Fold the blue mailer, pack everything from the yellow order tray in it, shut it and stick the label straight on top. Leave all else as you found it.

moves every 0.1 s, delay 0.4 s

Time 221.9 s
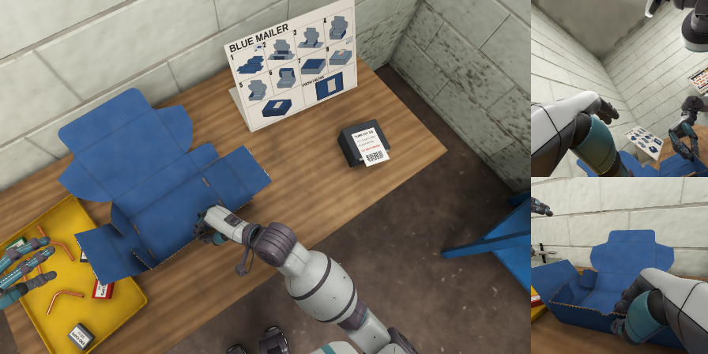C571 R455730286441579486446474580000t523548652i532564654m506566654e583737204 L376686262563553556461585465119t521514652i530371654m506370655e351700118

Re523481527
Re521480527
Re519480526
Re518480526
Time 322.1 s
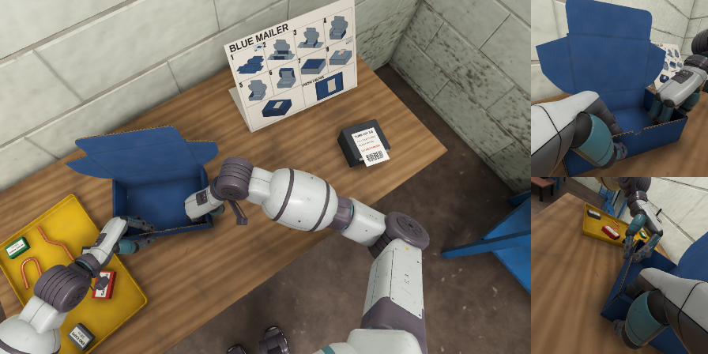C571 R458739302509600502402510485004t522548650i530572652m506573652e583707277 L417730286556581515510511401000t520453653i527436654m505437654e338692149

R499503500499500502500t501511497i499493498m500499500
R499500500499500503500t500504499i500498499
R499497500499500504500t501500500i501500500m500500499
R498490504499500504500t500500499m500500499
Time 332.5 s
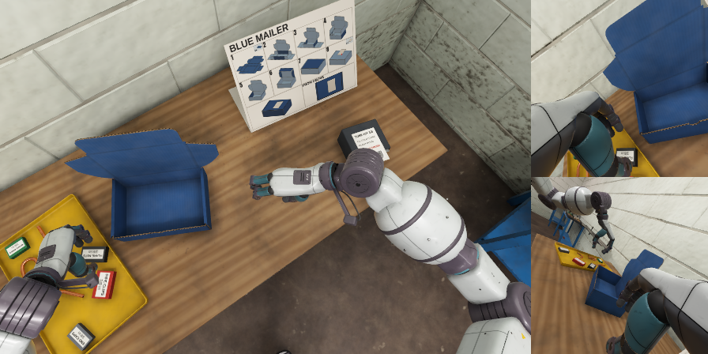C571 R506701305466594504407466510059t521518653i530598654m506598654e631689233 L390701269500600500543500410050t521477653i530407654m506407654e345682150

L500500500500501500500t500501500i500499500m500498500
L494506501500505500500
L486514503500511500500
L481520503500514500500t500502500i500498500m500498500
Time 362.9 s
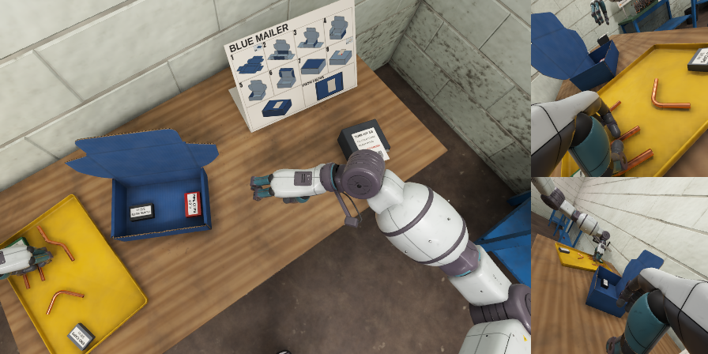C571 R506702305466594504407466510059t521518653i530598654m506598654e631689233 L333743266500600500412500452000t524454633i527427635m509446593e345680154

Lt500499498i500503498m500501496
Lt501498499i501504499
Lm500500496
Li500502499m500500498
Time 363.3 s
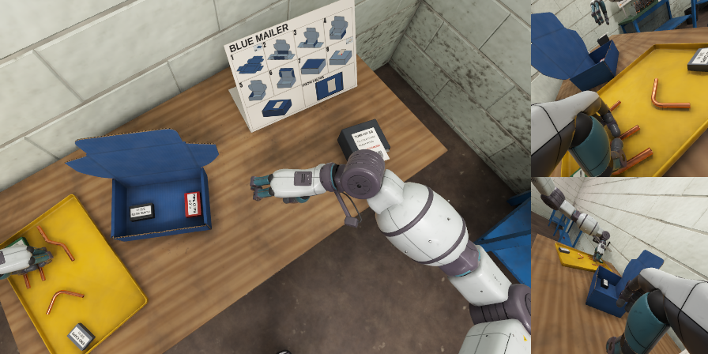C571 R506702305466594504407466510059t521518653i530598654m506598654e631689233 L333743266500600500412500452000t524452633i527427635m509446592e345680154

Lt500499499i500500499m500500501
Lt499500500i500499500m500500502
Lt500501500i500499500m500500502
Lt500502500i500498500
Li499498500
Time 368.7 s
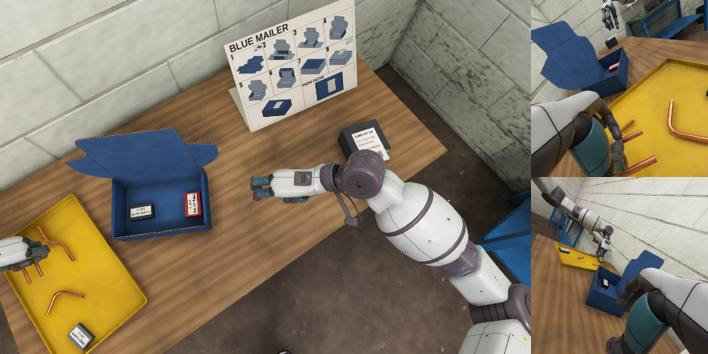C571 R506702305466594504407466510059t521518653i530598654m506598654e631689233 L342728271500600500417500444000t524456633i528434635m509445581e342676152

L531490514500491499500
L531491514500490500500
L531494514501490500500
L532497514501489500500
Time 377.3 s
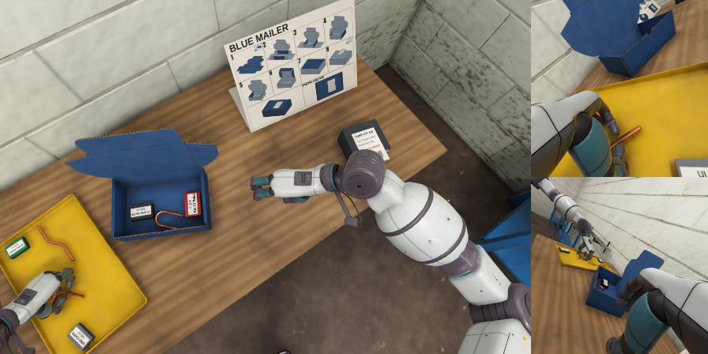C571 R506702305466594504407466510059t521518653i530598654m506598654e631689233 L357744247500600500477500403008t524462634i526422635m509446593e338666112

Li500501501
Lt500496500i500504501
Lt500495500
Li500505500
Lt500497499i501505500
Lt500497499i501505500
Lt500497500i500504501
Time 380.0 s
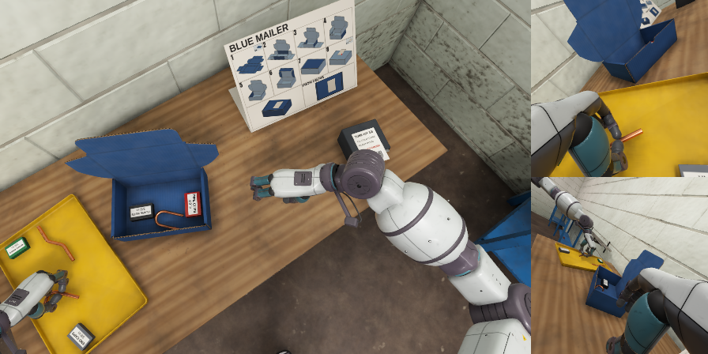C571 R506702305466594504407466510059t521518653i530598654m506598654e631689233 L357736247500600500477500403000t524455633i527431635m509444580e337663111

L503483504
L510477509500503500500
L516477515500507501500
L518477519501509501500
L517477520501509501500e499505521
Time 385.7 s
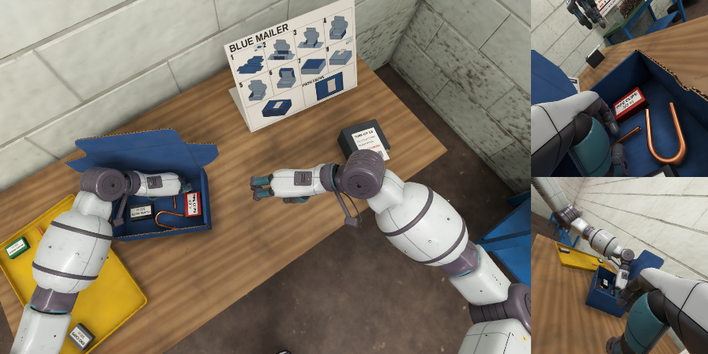C571 R506702305466594504407466510059t521518653i530598654m506598654e631689233 L428743321498599516403501475007t524461633i526422636m509446591e376690202

L498458498e490482503
L489461495499498499500
L478468490499496499500
L468483483498492498500
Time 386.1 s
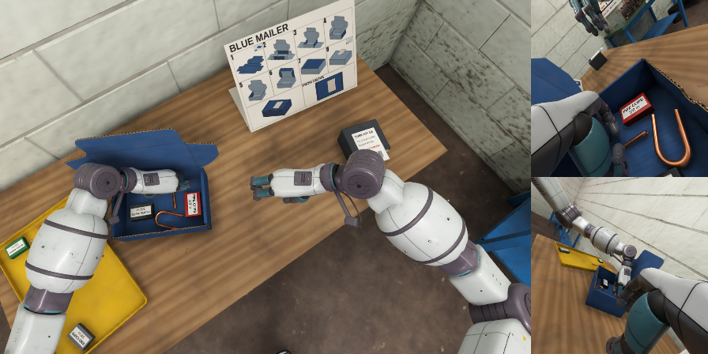C571 R506702305466594504407466510059t521518653i530598654m506598654e631689233 L427735321497599516403501475007t524461633i526422636m509446593e375688202

L463493479497488497500
L460501477496486497500e476499467
L460501476496486497500
L461499476496485497500
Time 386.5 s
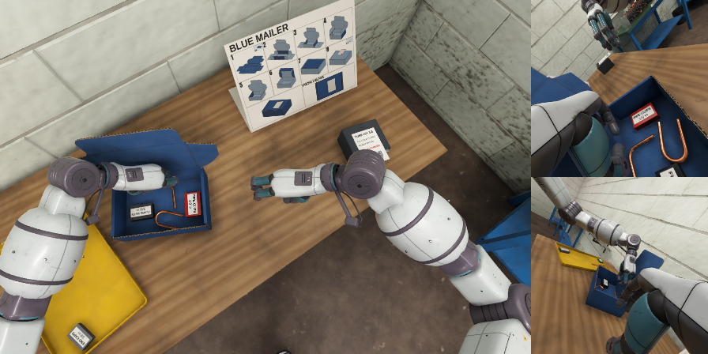C571 R506702305466594504407465510059t521518653i530598654m506598654e631689233 L419719317497599515405502469007t524461633i526422636m509446593e366681198

L461500476496485497500t500501501i500499500
L461499477497486497500
L461499478497486498500t500501500
L460501479496486498500e484492469
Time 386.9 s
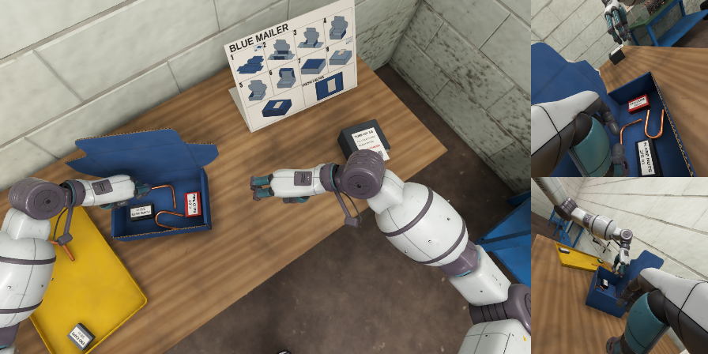C571 R506702305466594504407465510059t521518653i530598654m506598654e631689233 L404719308499600510412504452007t524461633i526422636m509446593e358681187

L459501481497485498500
L457503484498484499500
L457504486498484501500
L456503488499484501500
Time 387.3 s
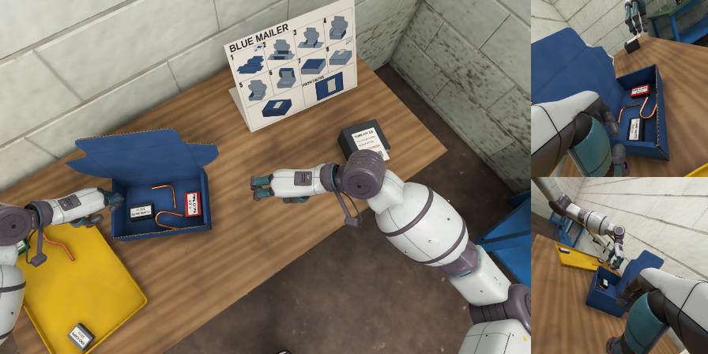C571 R506702305466594504407465510059t521518653i530598654m506598654e631689233 L387719298501600505425504434008t524462633i526421636m509446593e351681172

L457503488499484501500
L457504488499483501500
L458505489499484501500e492491479
L463514488500488501500
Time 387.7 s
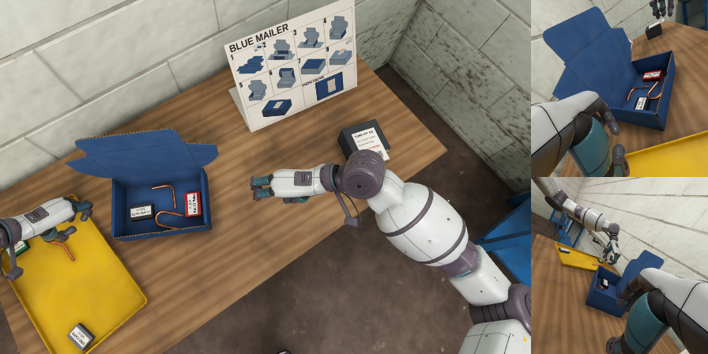C571 R506702305466594504407465510059t521518653i530598654m506598654e631689233 L369720291501600502443502418008t524462633i526421636m509446593e345678160

L468522488500491501500
L476531489499495501500
L483532492500497501500
L492522496
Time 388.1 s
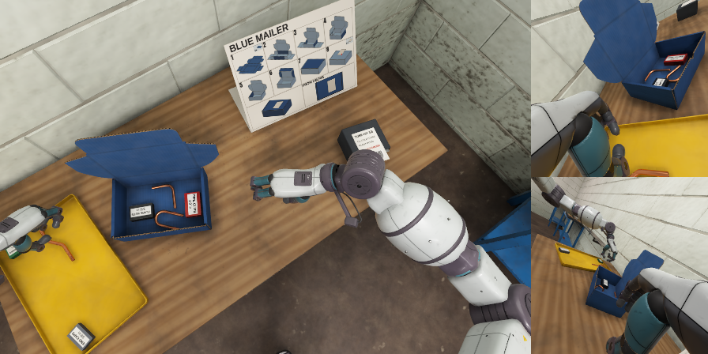C571 R506701305466594504407466510059t521518653i530598654m506598654e631689233 L348723285501600501466501406008t524462633i526421636m509446593e341674149

L497507499
hold
hold
L501509500
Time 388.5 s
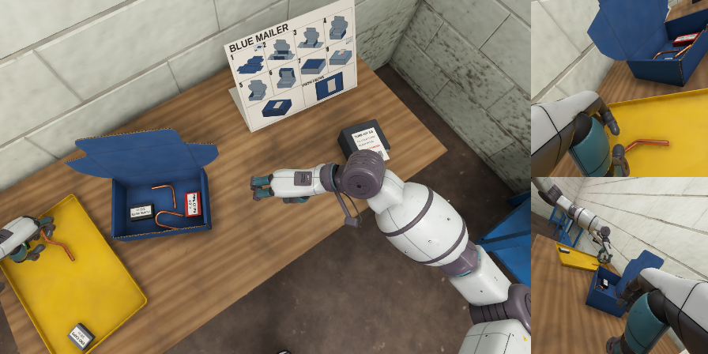C571 R506702305466594504407466510059t521518653i530598654m506598654e631689233 L341735282500600500471500404008t524462633i526421636m509446593e342677146

L500517501
L500518501
L500514501
L500510501
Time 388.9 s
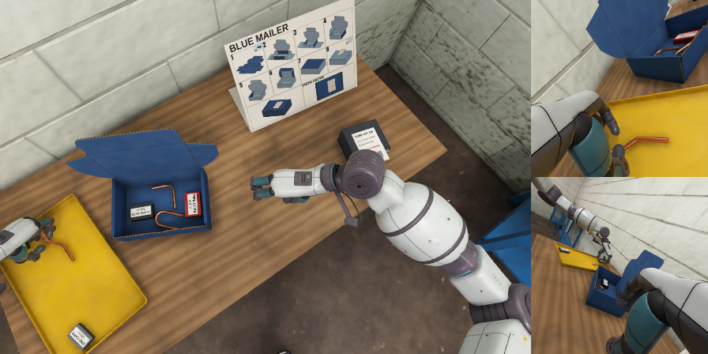C571 R506701305466594504407466510059t521518653i530598654m506598654e631689233 L340736282500600500471500404008t524462633i526421636m509446593e342678146

L500507500
L500505500
L500504500
L499502501
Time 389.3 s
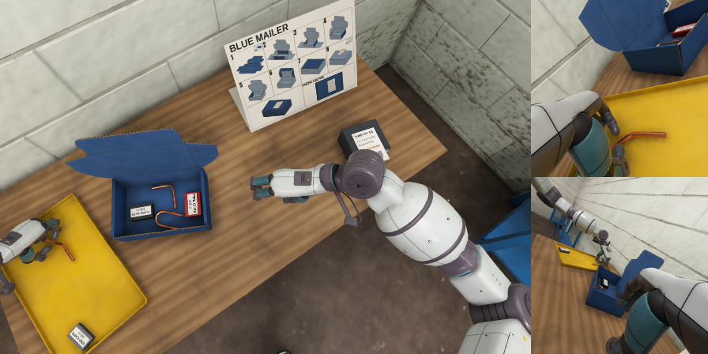C571 R506702305466594504407466510059t521518653i530598654m506598654e631689233 L340743282500600500471500404008t524462633i526421636m509446593e344681147

hold
L500501500
hold
Lt500498500i499501500
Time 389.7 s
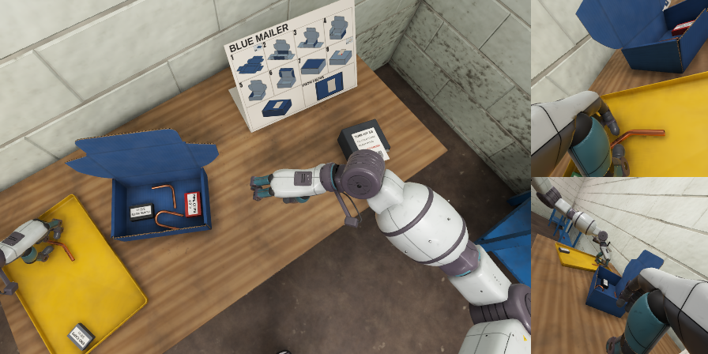C571 R506701305466594504407466510059t521518653i530598654m506598654e631689233 L340744282500600500471500404008t524462633i527422635m509446593e344681147

Lt500495500i500504500
hold
Lt500496500i500504500
Lt500497500i500504501
L500500500i500504501
Lt500497500i500504501
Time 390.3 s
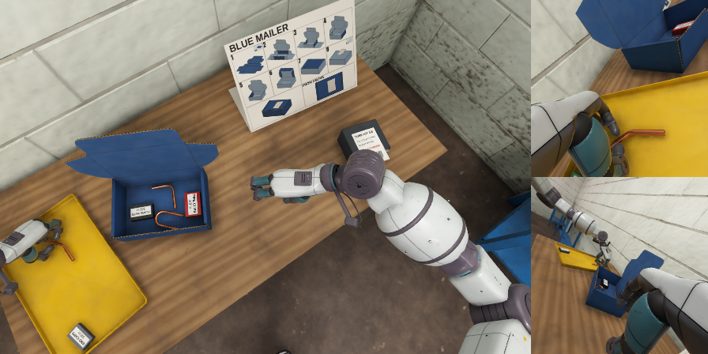C571 R506702305466594504407466510059t521518653i530598654m506598654e631689233 L340744282500600500471500404003t524459633i527425635m509446593e344681147

Lt500497500i500505500
Lt500496500i500502500
Lt500500499i500501499
Lt501498498i501502498m500500496
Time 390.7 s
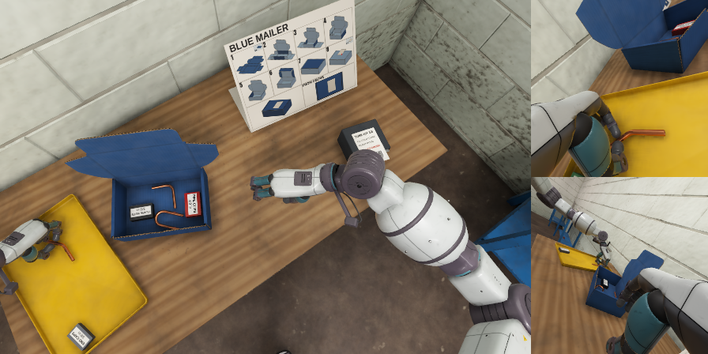C571 R506702305466594504407466510059t521518653i530598654m506598654e631689233 L340744282500600500471500404000t524456633i527429635m509446593e344681147

hold
Lt501497499i501504499
Lm500500496
L500497501m500500496
L500494500i500503499m500500496
L500492500t500496499m500500496
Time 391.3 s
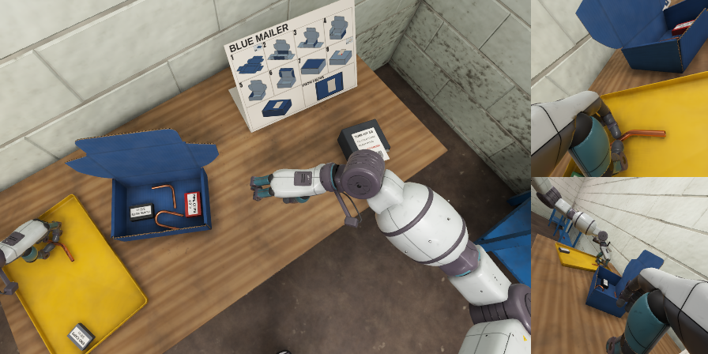C571 R506702305466594504407466510059t521518653i530598654m506598654e631689233 L340744282500600500471500404000t524455633i528430635m509446590e344681147

L500491500
L501490500m500500497
L501490500
L500490500e497493501
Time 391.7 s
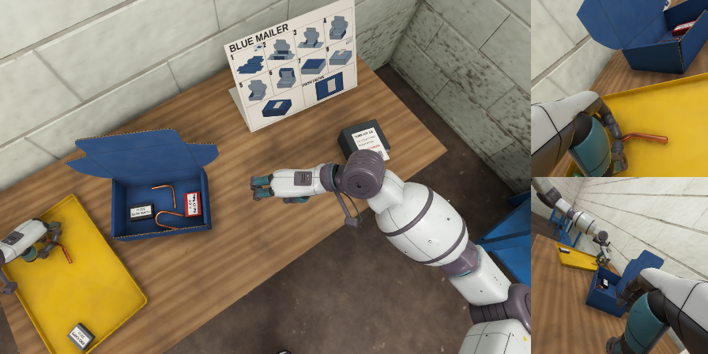C571 R506702305466594504407466510059t521518653i530598654m506598654e631689233 L340742282499600500471500404000t524455633i528431636m509446585e344680147

L500490501
L500493501
L500498500
hold
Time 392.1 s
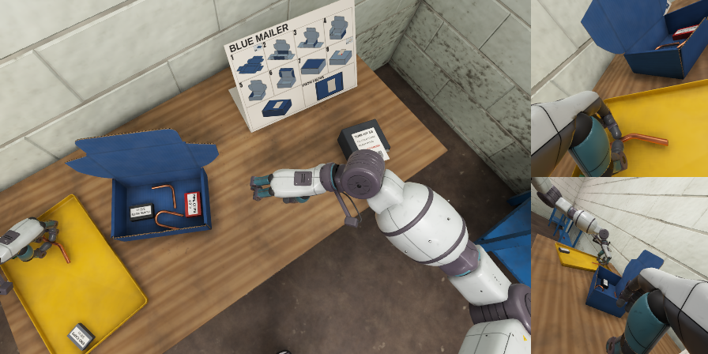C571 R506702305466594504407466510059t521518653i530598654m506598654e631689233 L341738283499600500471500404000t524454633i527431636m509446582e343679147

hold
L502492501
L505483502
L514479505
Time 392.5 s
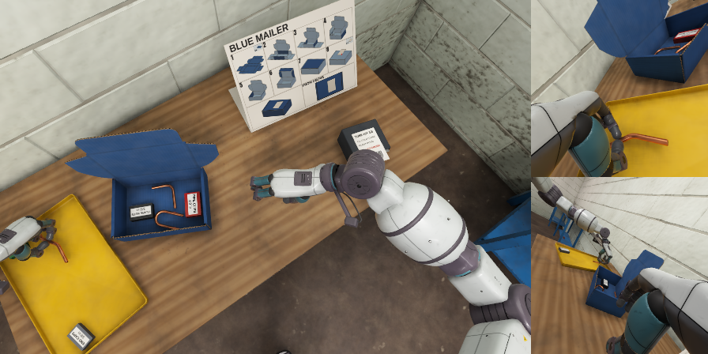C571 R506702305466594504407466510059t521518653i530598654m506598654e631689233 L341736283499600500471500404000t524454633i527431636m509446581e342678147

L524482508
L528481511500499499500
L528480512
L529480510
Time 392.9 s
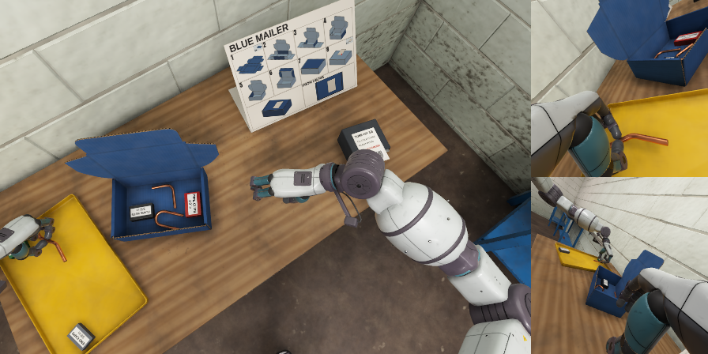C571 R506702305466594504407466510059t521518653i530598654m506598654e631689233 L341732283499600501471500404000t524454633i527431636m509446581e342676147

L530481510
L531483510500499500500e501497513
L532487511
L532493512500499500500
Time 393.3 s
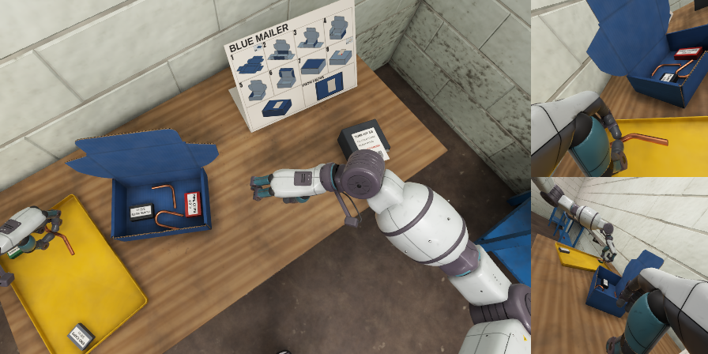C571 R506702305466594504407466510059t521518653i530598654m506598654e631689233 L352724287500600501472501404000t524454633i527431636m509446581e342676150

L534498513
L535500512500499500500
L535499512
L535500512500499500500
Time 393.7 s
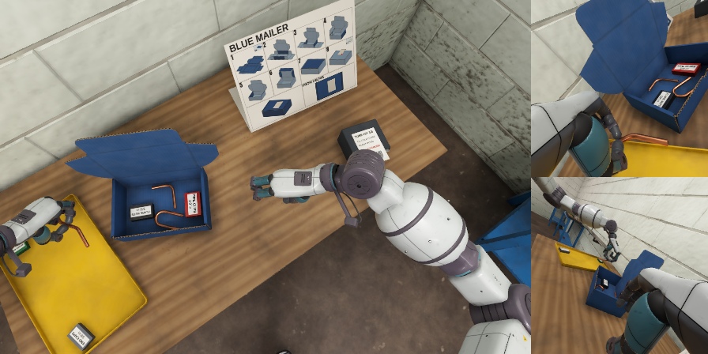C571 R506702305466594504407466510059t521518653i530598654m506598654e631689233 L368717292500600501473500404000t524454633i527431636m509446581e344676157

L536501512
L536500511500499500500e509505519
L535499511
L535499511500499500500
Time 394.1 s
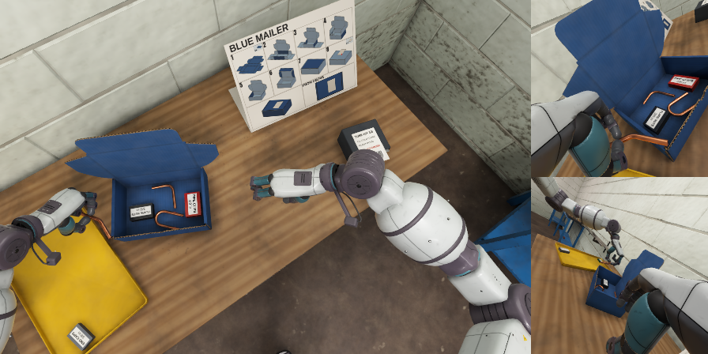C571 R506702305466594504407466510059t521518653i530598654m506598654e631689233 L381716297500600500475500403000t524454633i527431636m509446581e346679163

L534500512500499500500
L533499512
L533499512500499500500
L531504511
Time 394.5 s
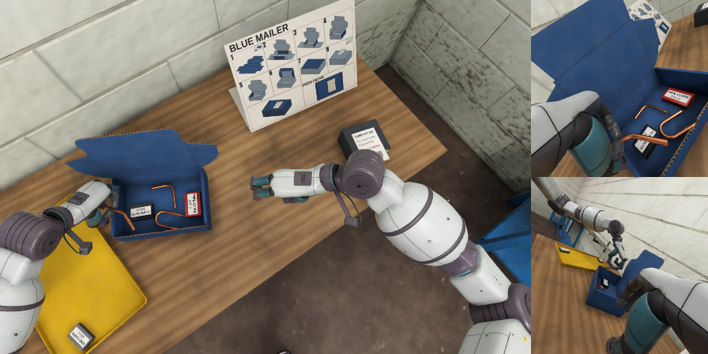C571 R506702305466594504407466510059t521518653i530598654m506598654e631689233 L398716302500600500476500403000t524454633i527431636m509446581e352682173

L529510510
L525517508e512509512
L520521507501500500500
L510525504
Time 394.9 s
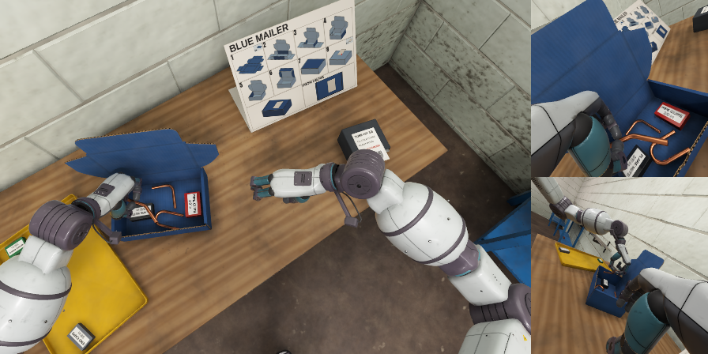C571 R506702305466594504407466510059t521518653i530598654m506598654e631689233 L412716307500600500478500403000t524454633i527431636m509446581e358685182

L503527501
L499529500i501504498m500499499
L499528500
L500523500
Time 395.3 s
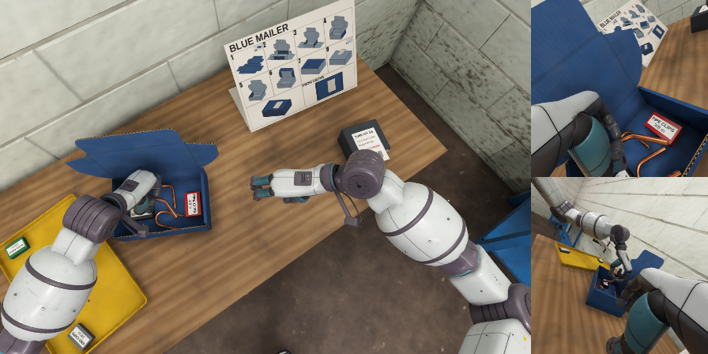C571 R506702305466594504407466510059t521518653i530598654m506598654e631689233 L422724311500600500478500403000t524454633i527431636m509446581e363690186

L500516500
L500513500
L501511500
L501506500
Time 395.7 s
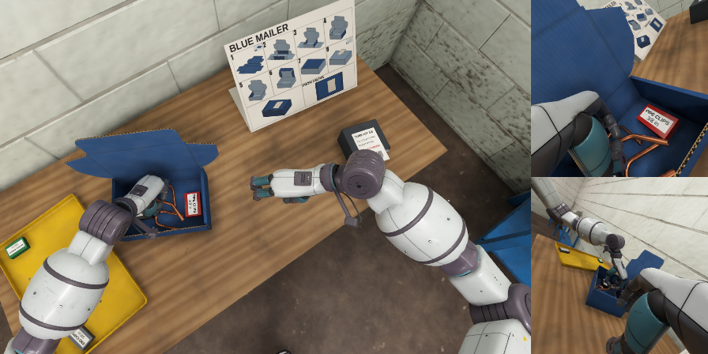C571 R506702305466594504407466510059t521518653i530598654m506598654e631689233 L422735311500600500478500403000t524454633i527431636m509445581e365694184

L500502500
hold
hold
Lt500499500i500502499
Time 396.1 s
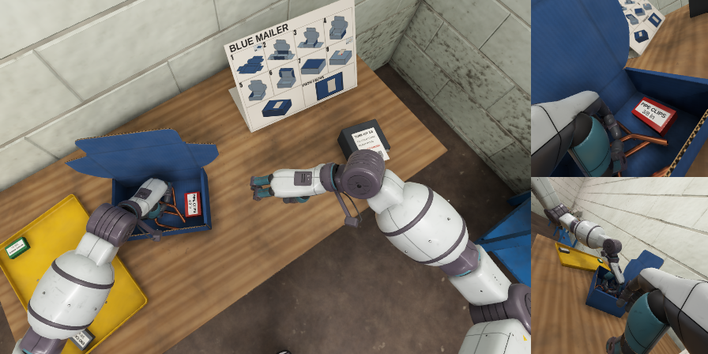C571 R506702305466594504407466510059t521518653i530598654m506598654e631689233 L422741311500600500478500403000t524454633i528431636m509445580e366696183

Lt500499500i500501500
Lt500501500i500499500
hold
Lt500502500i500498500
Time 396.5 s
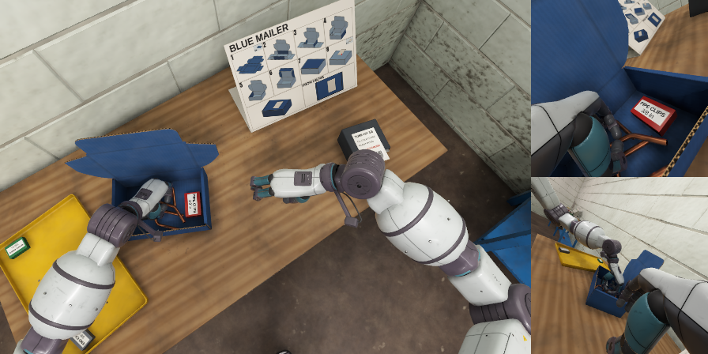C571 R506702305466594504407466510059t521518653i530598654m506598654e631689233 L422741311500600501478501403000t524454633i528431636m509445580e366696183

Lt500502500i500497500m500500501
Lt500505500i499494500m500501506
Lt501507500i499492500m500500507
Lt501505500m500500508
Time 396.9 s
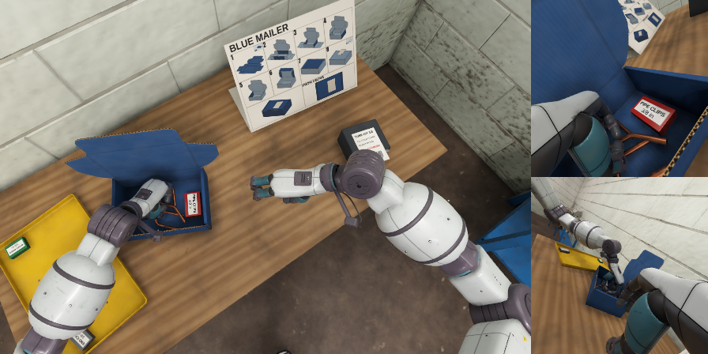C571 R506702305466594504407466510059t521518653i530598654m506598654e631689233 L422742311500600501478501403000t524455634i527430636m509445580e366696183

Lm500500507
Lt500501500i500499499
hold
L500499500
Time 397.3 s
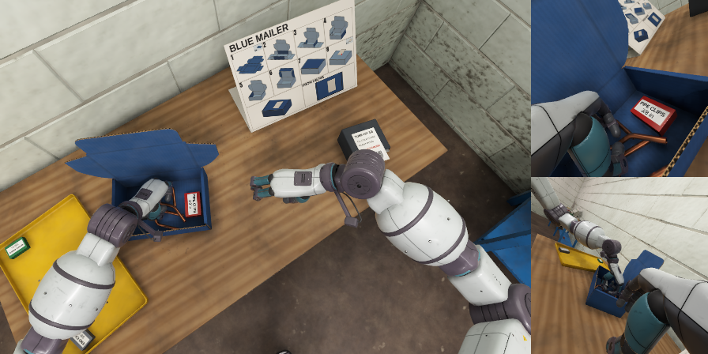C571 R506702305466594504407466510059t521518653i530598654m506598654e631689233 L422742311500600501478501403004t524459633i527425636m509445585e366696183

L500498500
L501491500e497494503
L501480500
L500469500
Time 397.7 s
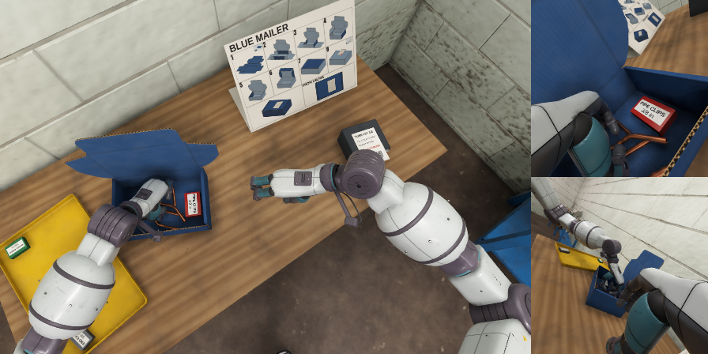C571 R506702305466594504407466510059t521518653i530598654m506598654e631689233 L422742311500600501478501403009t524463633i527421635m509445592e366696183

L500464499m500500501
L497463493
L491467483499501500500
L485478473499502500500t500501500i499499500
